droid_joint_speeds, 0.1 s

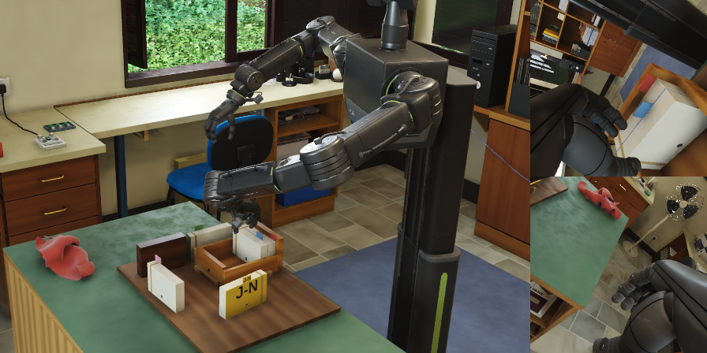R joints 66 98 -90 119 72 -32 14, 409 -405 1079, 0 0 -100, 97 26 0, 42, tips 13 12 105, 17 66 106, 3 67 105, -10 67 102, -23 69 92. L joints 75 32 -104 79 135 -69 -134, 445 65 1007, 5 -39 -92, 90 41 -13, 32, tips 12 -17 105, 18 -61 106, 3 -61 105, -10 -60 102, -24 -61 92. Torso joints 896. Base. Camera 823 1683 1835, -24 -89 -38, -97 25 3

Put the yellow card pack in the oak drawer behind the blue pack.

[0.00, -0.01, 0.00, -0.01, 0.00, 0.00, 0.00, 0.48, 0.000, 0.000, 0.000, 0.000, 0.000, 0.000, 0.000, 0.000, 0.000, 0.000, 0.000, 0.000, 0.000, 0.000, 0.000, 0.16, 0.45, -0.17, 0.30, -0.09, 0.52, 1.07, 0.48, 0.000, 0.000, 0.000, 0.000, 0.000, 0.000, 0.000, 0.000, 0.000, 0.000, 0.000, 0.000, 0.000, 0.000, 0.000, 0.000, 0.000, 0.000, 0.00]
